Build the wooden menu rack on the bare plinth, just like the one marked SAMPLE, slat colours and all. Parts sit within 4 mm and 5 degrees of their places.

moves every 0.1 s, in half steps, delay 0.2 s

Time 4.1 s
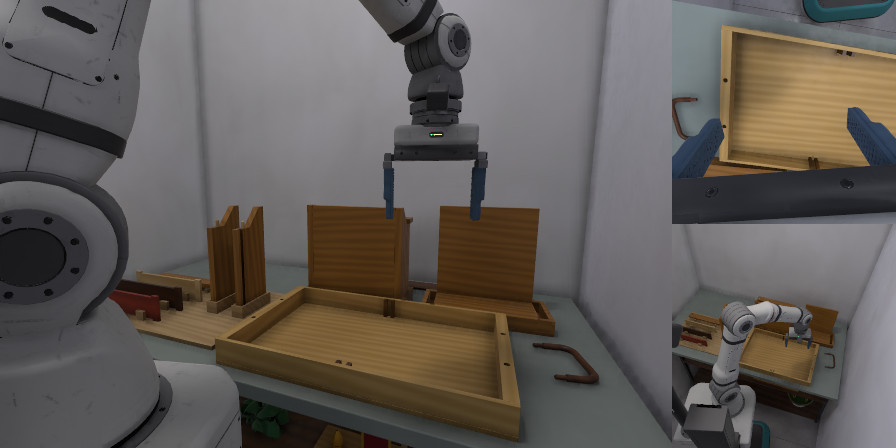C508 R532518374500600500401500515110e461419332

hold
R500494500
R500482500e500482500
R500464500e500464500
R500450500e500454500
R500448500e497454499
R500450500e497456499
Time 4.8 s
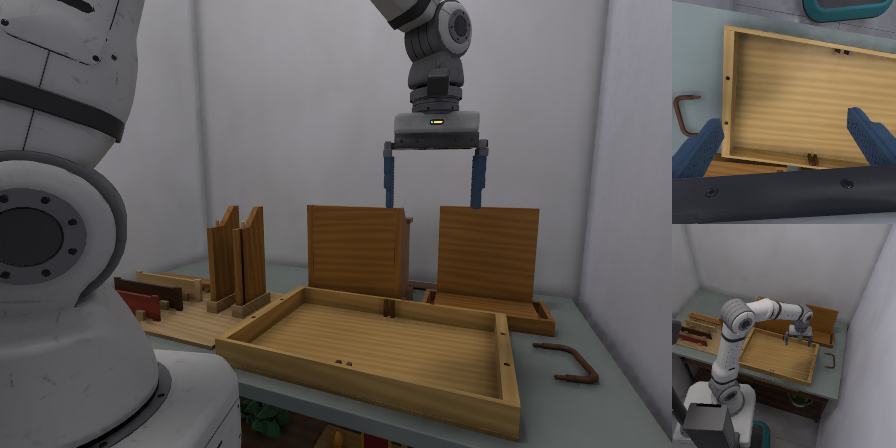C508 R532511374500600500401500515110e461413332

R500456500e500458500
R500462500e501458502
R500472500e506460503
hold
R500498500
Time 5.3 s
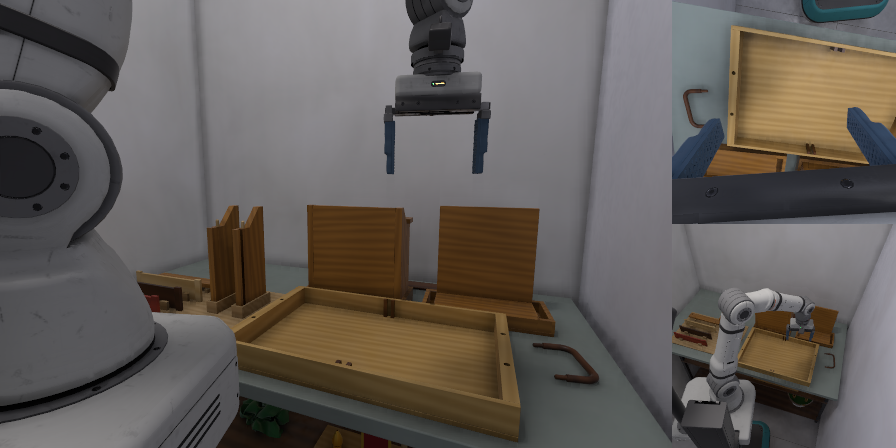C508 R532500374500600500401500515110e461401332

hold
hold
hold
R487500505500500500460
R471502508500500500460
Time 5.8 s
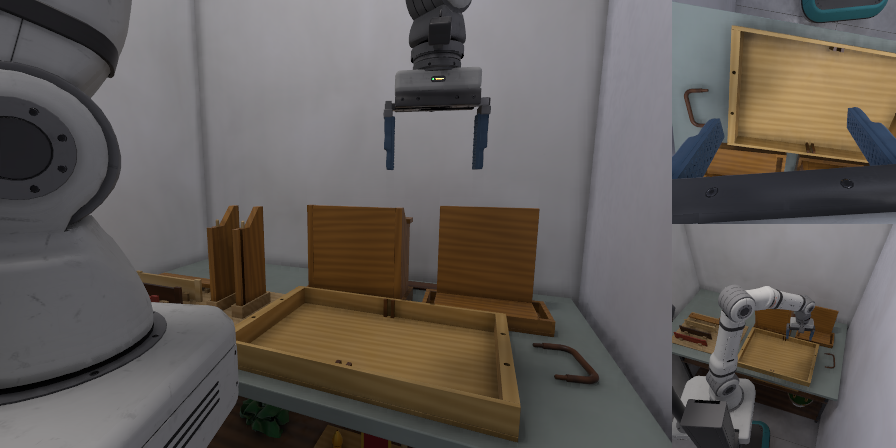C508 R532500374500600500401500515110e461401332

R442506519500498500460
R419508526500498500460
R402510533498498501460
R394510535498500501462
R391512534
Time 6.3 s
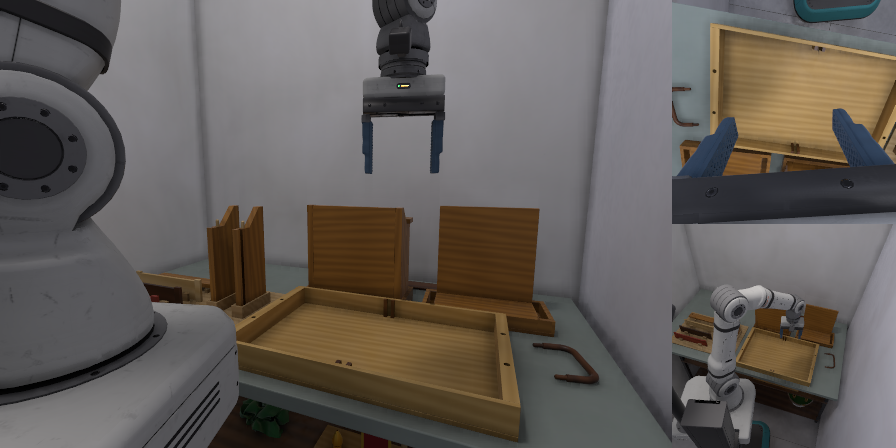C508 R516502380500600499401500514075e452399330

R391512534500498500500
R390512535
R391512536499498503500
R392512536499498503500
R392512536
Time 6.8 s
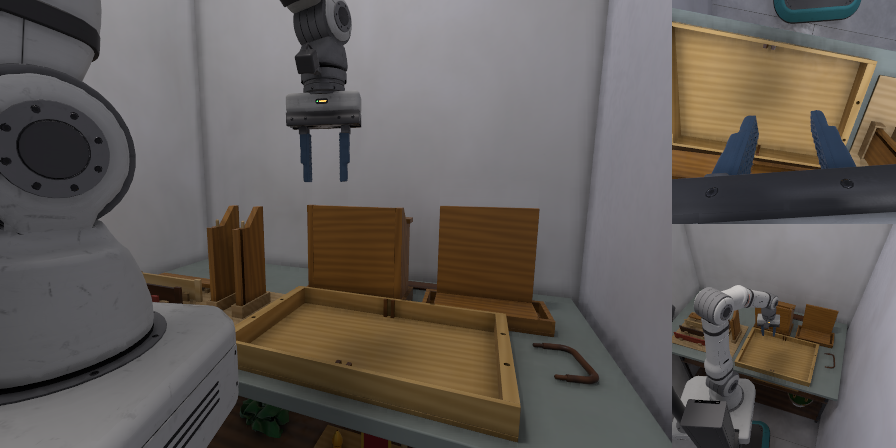C508 R488505389501600498401501513046e443397325

R391512536501498502500
R391512536
R391512536499498503500
R391512536
R391512536499498503500
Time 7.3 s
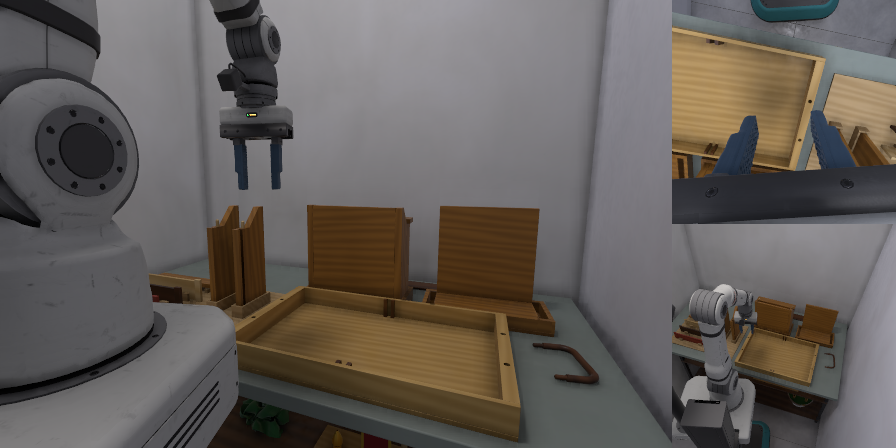C508 R460509398501600497401501512046e440397325

R391512536
R391512536501498502500
R389512537499498503500
R389512537499498503500
R391512538
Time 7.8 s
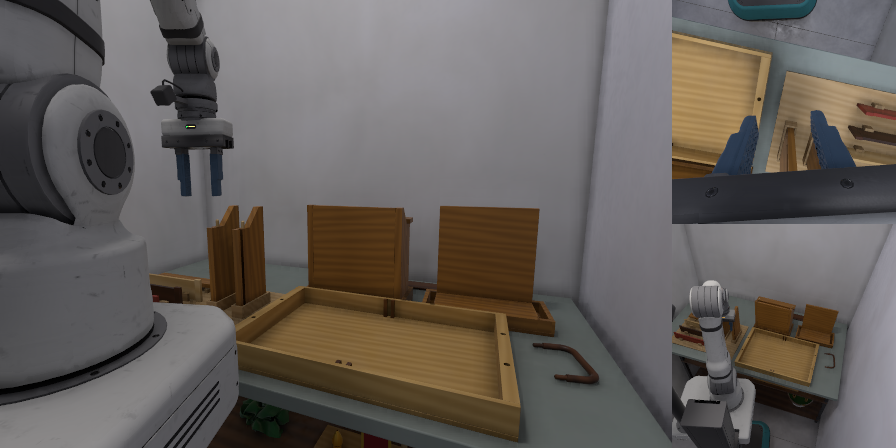C508 R431512407501600497400501510046e437398334

R391514536
R391514536499498503500
R397512535
R407510533498498501500
R431508524
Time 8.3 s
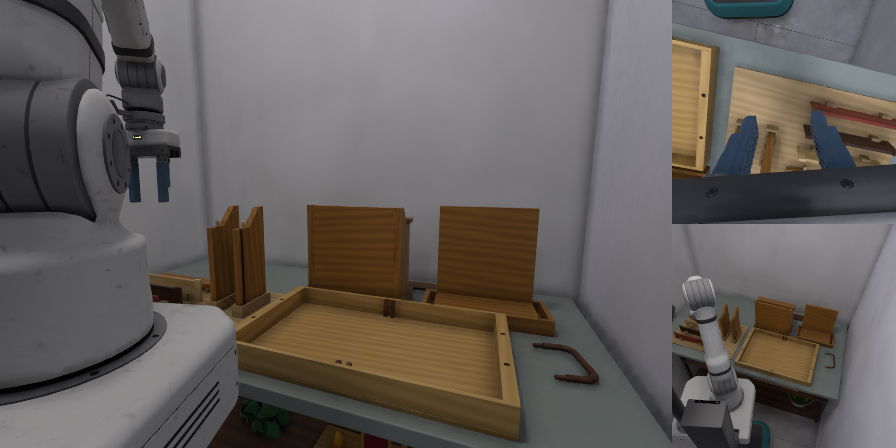C508 R403515416500600496400500508046e428402347

R456506516
R480502508
hold
hold
hold
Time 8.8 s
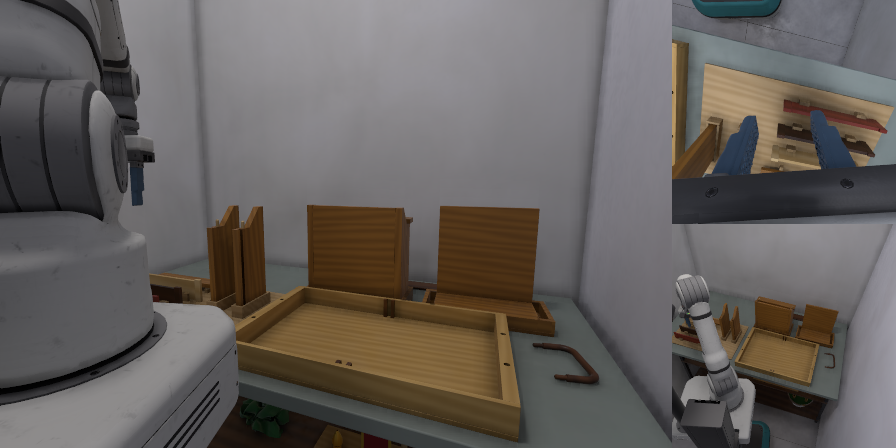C508 R393516419500600495400500508046e423404353

B500500496
B500500483
B500500463
R503500501 B500500442
B499500424
R503500501 B498500413
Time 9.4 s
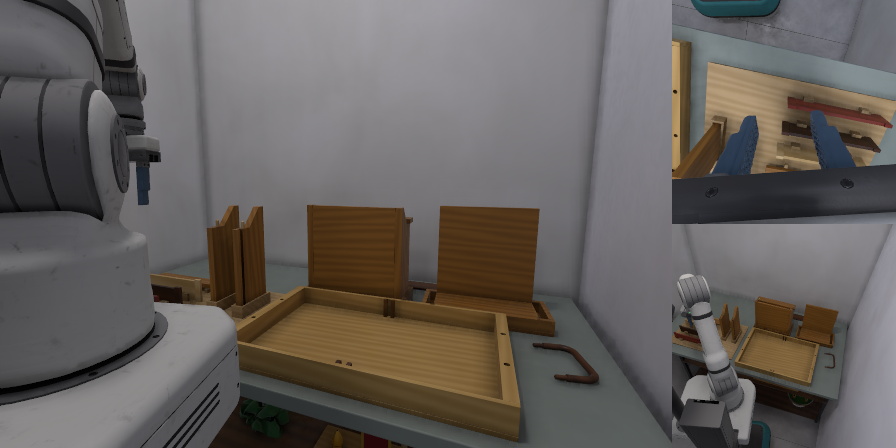C508 R399516422500600495401500513046e426404354

B499498410
B501497416
B500497427
B499498445
B503495468
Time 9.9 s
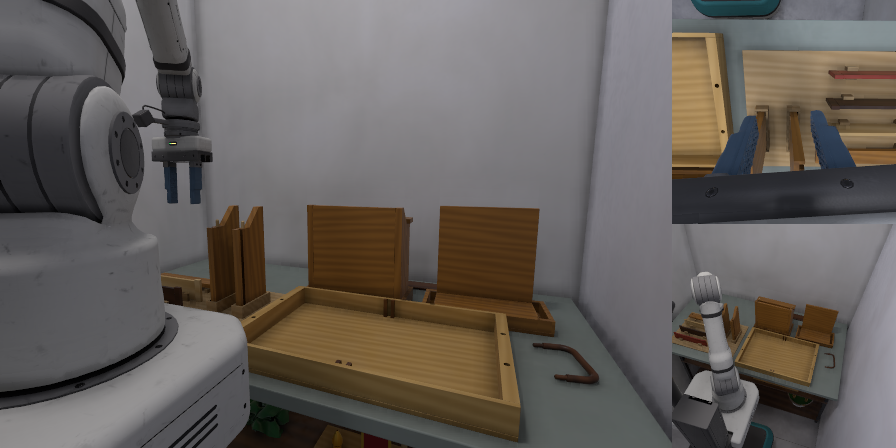C508 R424516427498600495406500534046e436404355

B511494482
R503502503 B521495491
R497502503 B531496500
B538496507
B540497510
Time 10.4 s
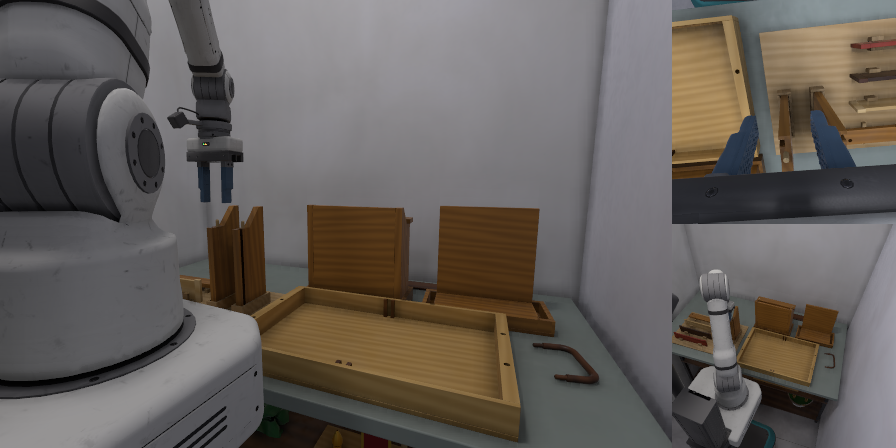C508 R436516434498600496409500541046e443404361

B537498512
B531498512
B521498512
hold
hold
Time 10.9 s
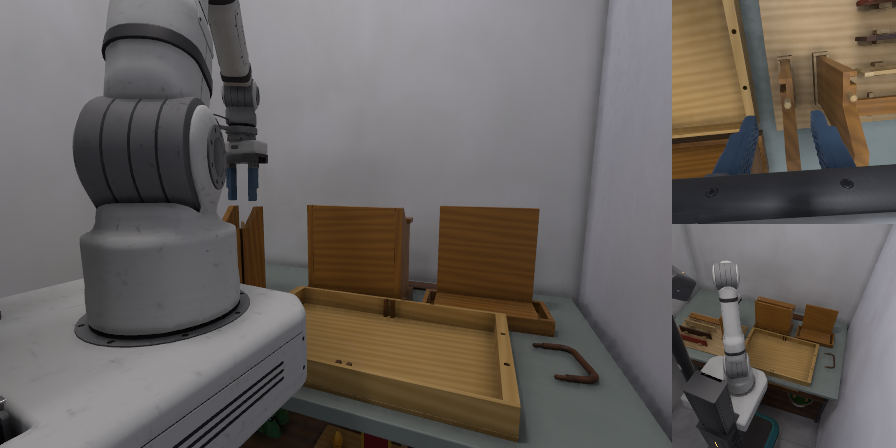C508 R445517449498600495409500541046e451404376

hold
hold
hold
hold
hold
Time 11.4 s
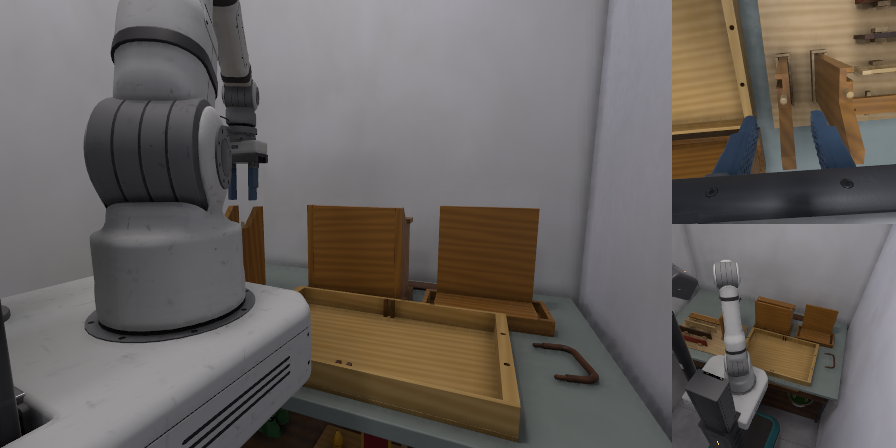C508 R444517450498600496408500540046e451404376

hold
hold
hold
R500510500 B500500500
R500524500
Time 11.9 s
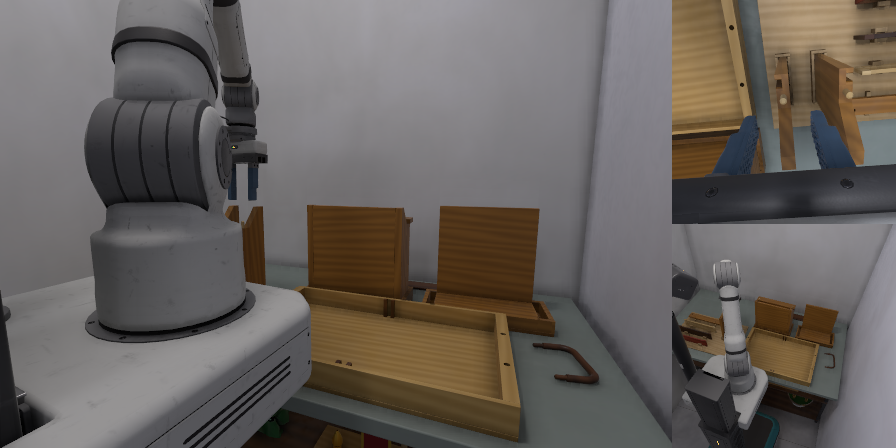C508 R444516449498600496408500539046e451404376

R501546501
R501562501500498500500
R503568503
R503566503
R503554500
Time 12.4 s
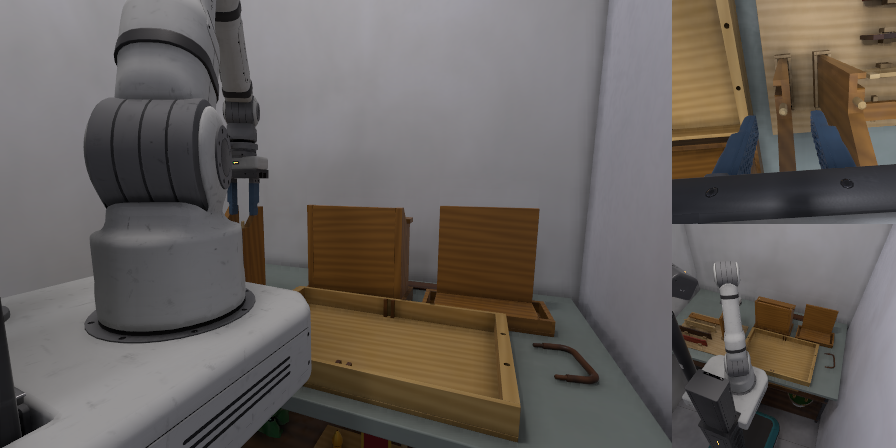C508 R444529450498600496408500539046e451408384

R501540499
R500528500
R500522500
R500512500
hold
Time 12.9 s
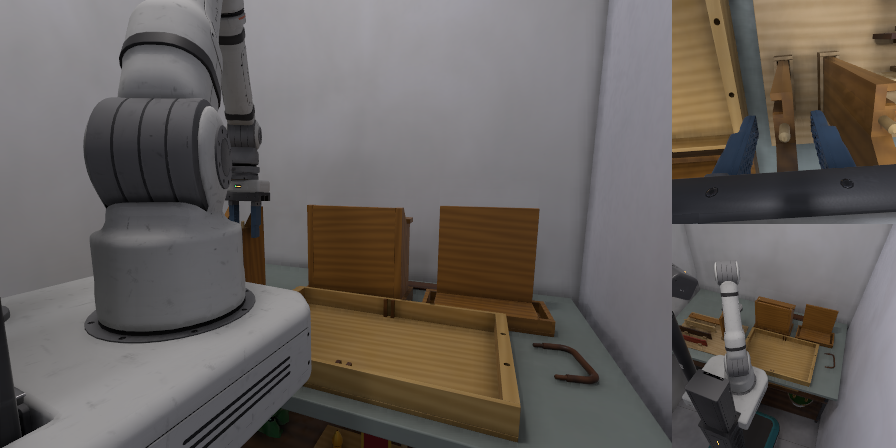C508 R444539450498600496408500539046e450412391

hold
R499500499500500500460
R500500500500500500460
R500500500500500500460
hold
R500498500500500500464
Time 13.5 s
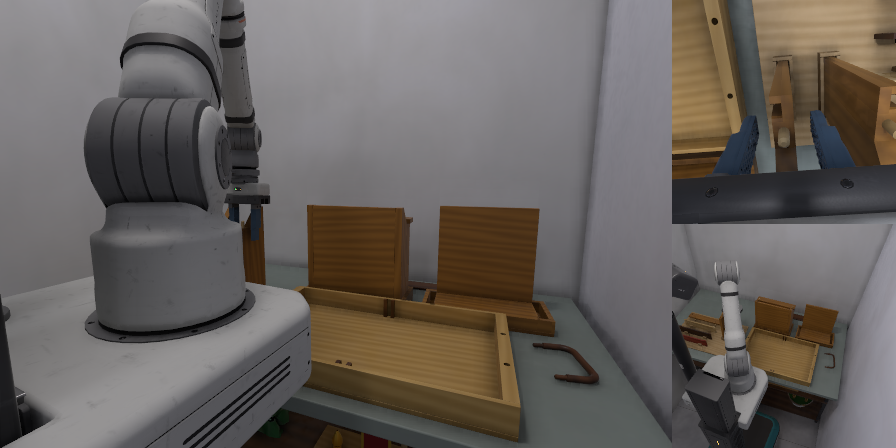C508 R444540450498600496408500539036e450412391

hold
hold
hold
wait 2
R500488500
R500472500
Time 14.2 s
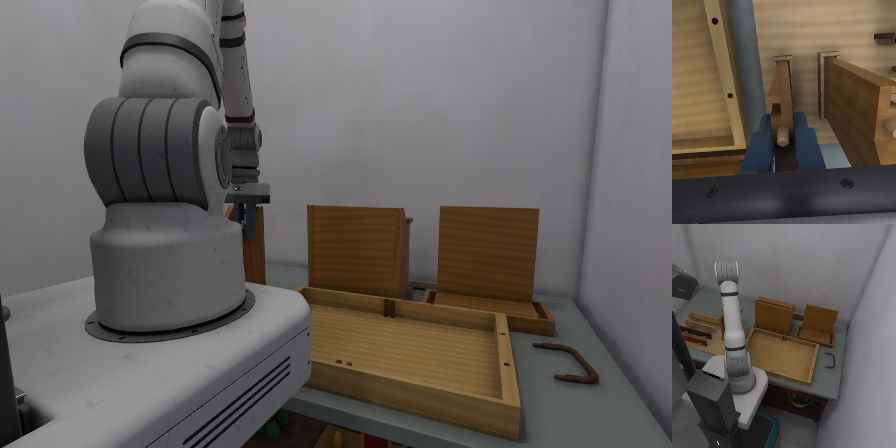C508 R444540450498600496408500539016e450412391

R500446500
R501426499
R508420497
R521426493
R548444485
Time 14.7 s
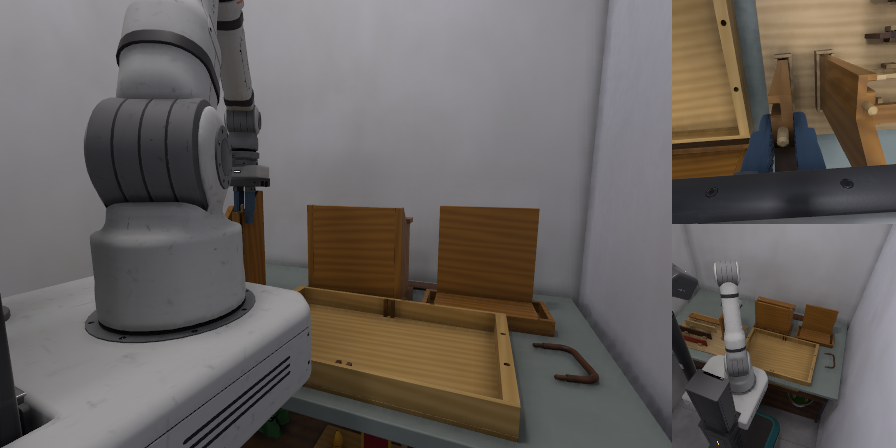C508 R445526450498600496408500539016e451407382

R573462479
R594482471
R603494468
R605502466499498499500
R607502467
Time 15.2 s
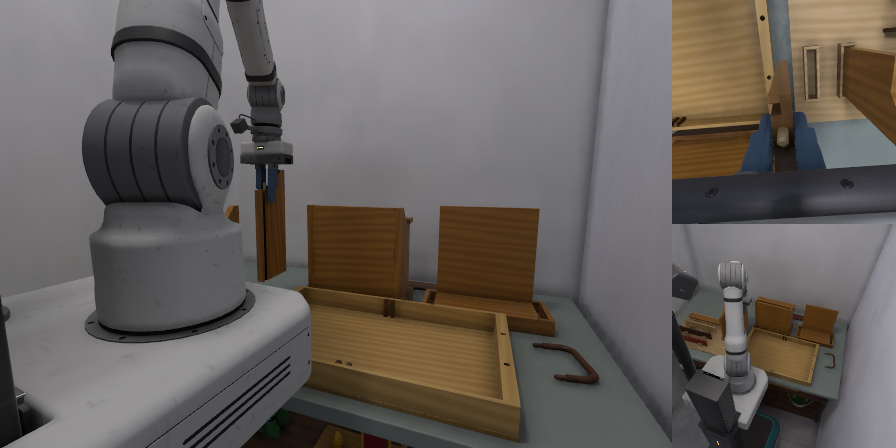C508 R464517444498600496408500539016e458403373

R607502467
R607500467
R607500467501498499500
R607500467
R608502468
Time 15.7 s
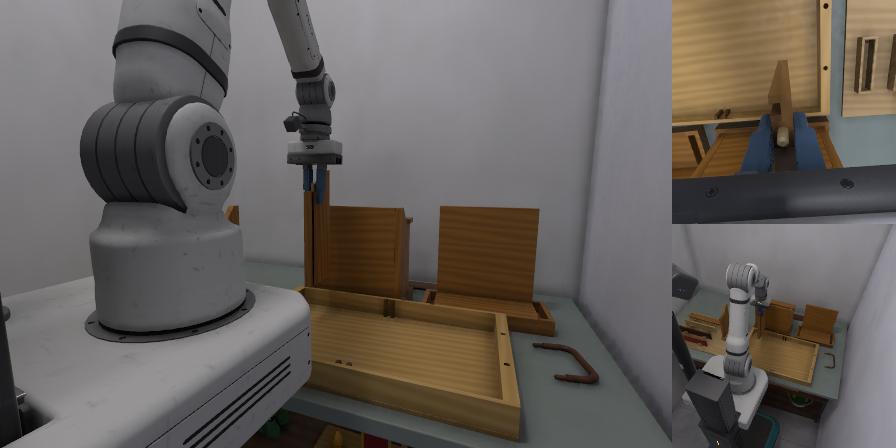C508 R492518435498600496407500538016e466403369

R608502468
R607502467
R605502468500498497500
R604504478
R602504492
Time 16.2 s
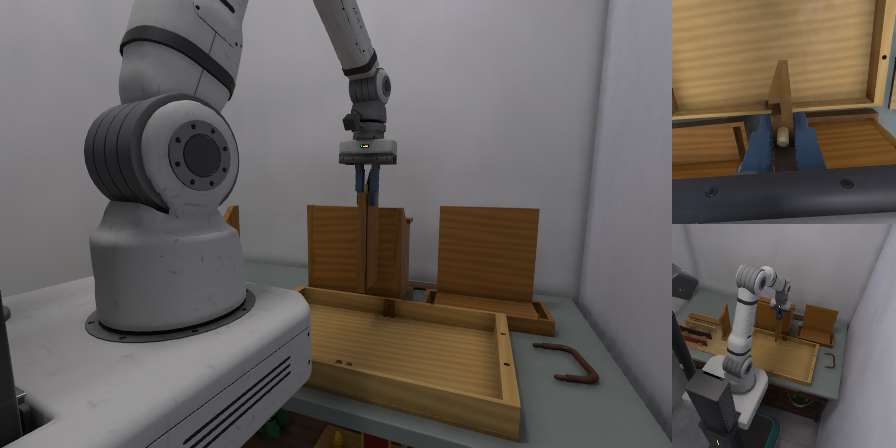C508 R519518427498600496407500537016e476404369

R587510514
R567512534
R548514551
R538514562
R534516566501498499500
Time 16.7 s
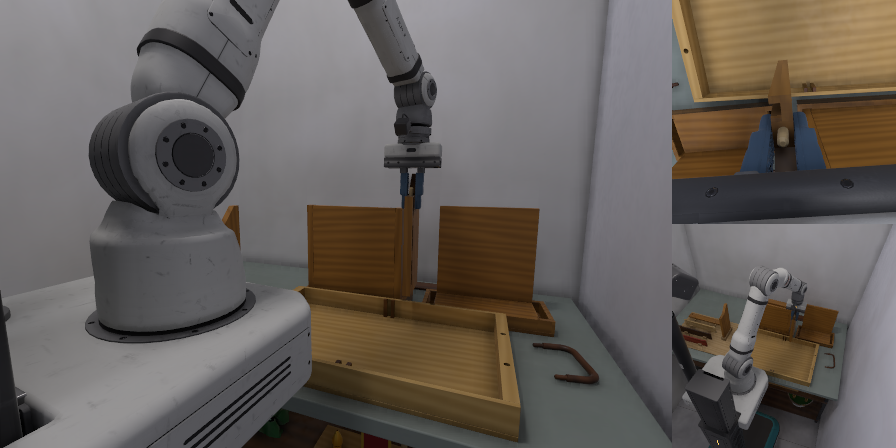C508 R539520432499600495407500536016e488411377

R532516564
R532514564
R531514563
R532520550
R532526536
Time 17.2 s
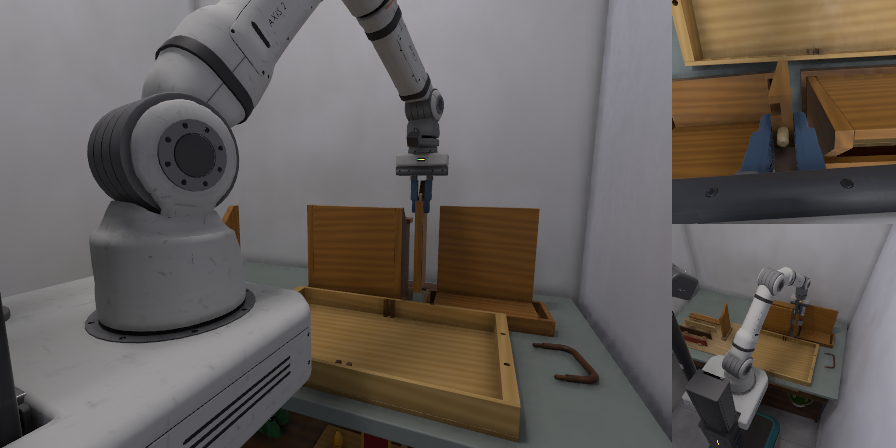C508 R548525449499600495407501536016e496421389

R529524516
R521520504
R511510497
hold
hold
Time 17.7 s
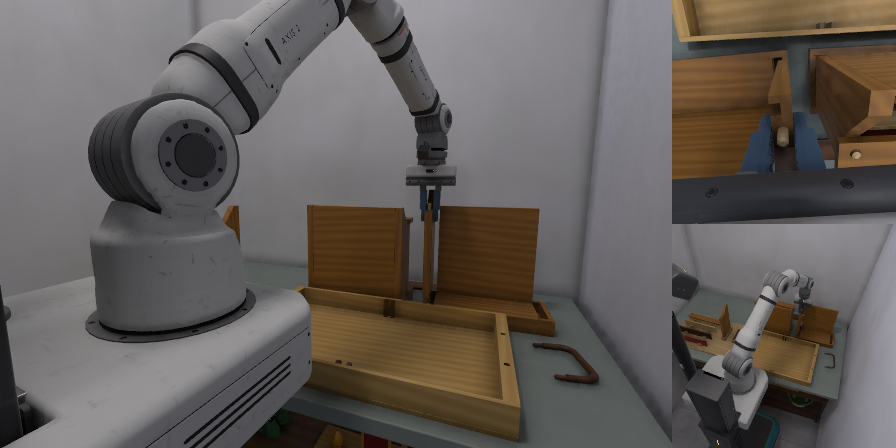C508 R554530453499600496407501536016e502428394

hold
R501500499
R503500497
R506502494
R507504493
R506506494
R504506496
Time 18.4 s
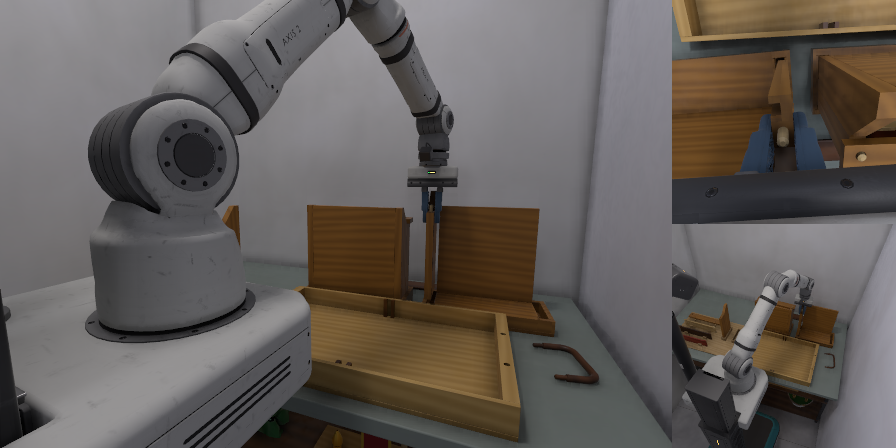C508 R555531452499600496407501536016e502428393

R501506499
R501508499
R500510500
R500510500
R500508500
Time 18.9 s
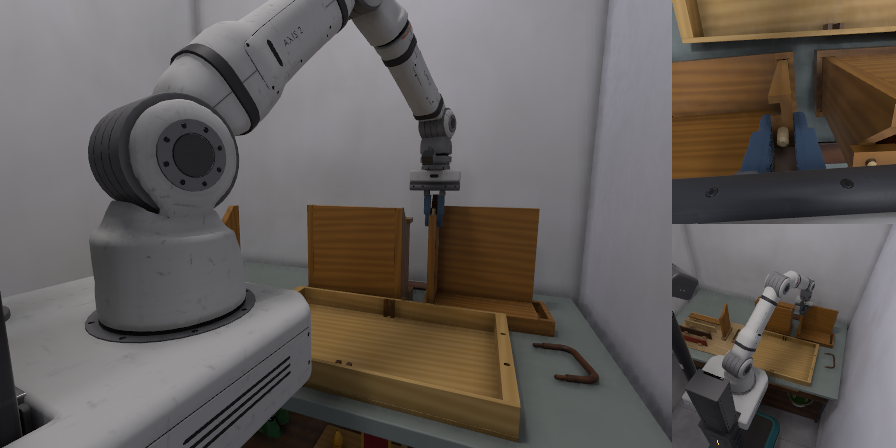C508 R556533452499600496407501536016e503429394

R499508499
R499510499
R500510500
R500510500
R500510500
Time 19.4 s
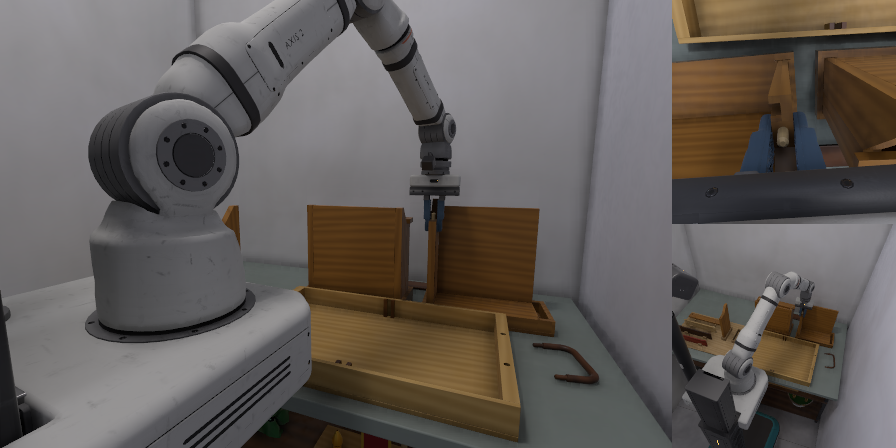C508 R556536452499600496407501536016e504430395

R499510499
R499508499
R500508500
R500506500
R500504500
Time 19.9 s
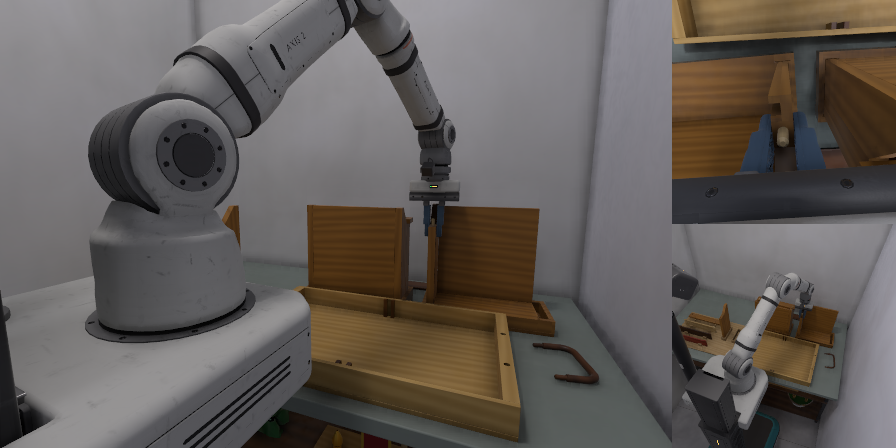C508 R556539452499600496407501536016e505431395

hold
hold
R500502500500500500518
hold
hold
hold
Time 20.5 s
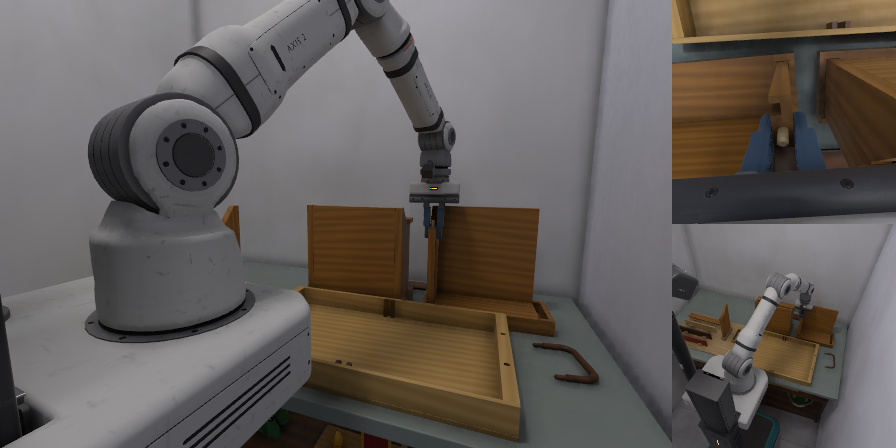C508 R556540452499600496407501536022e505432396

hold
hold
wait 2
R499486499
R499468499
R500440500
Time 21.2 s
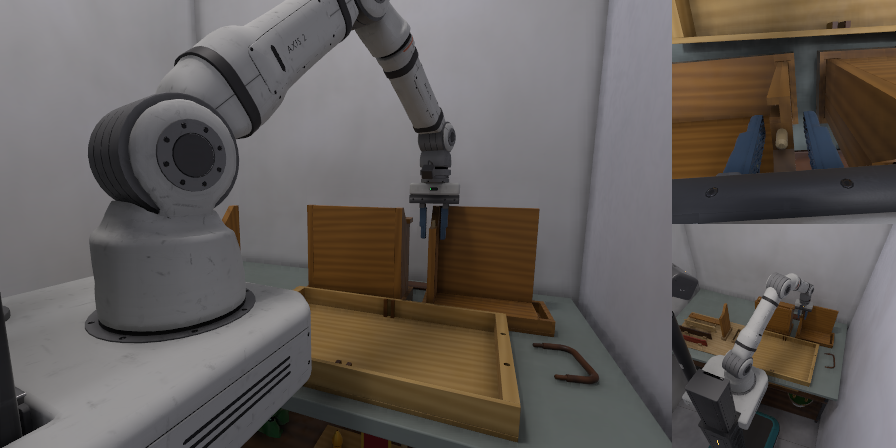C508 R556539452499600496407501536034e505431395

R500416500
R494404500
R486406500500500500512
R462428502
R436454503
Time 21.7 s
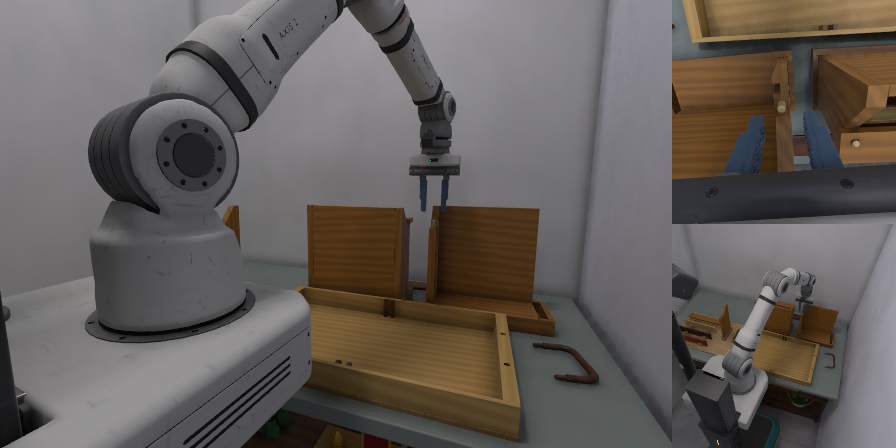C508 R555519452499600496407501536036e499424390

R410480504499500501500
R394494506
R387502505
R385502504
R385502504
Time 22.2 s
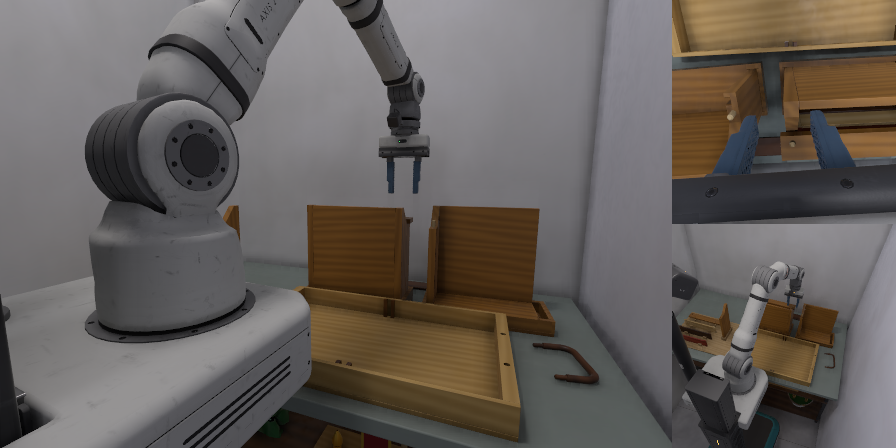C508 R532513453499600496407501536046e486415386

R387502505499502501500
R387504505
R387504505
R387502505501500501500
R387502505501502501500
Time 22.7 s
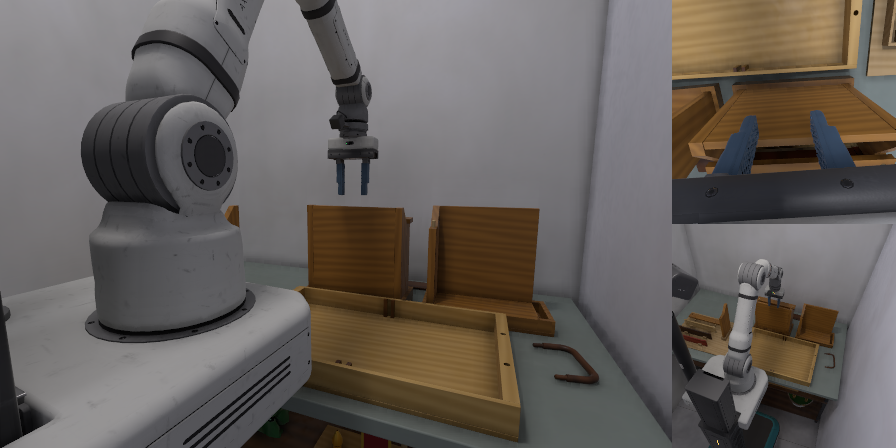C508 R502514454499600495407501537046e472409383

R385502504
R387502505
R387502505
R387504505
R387502505
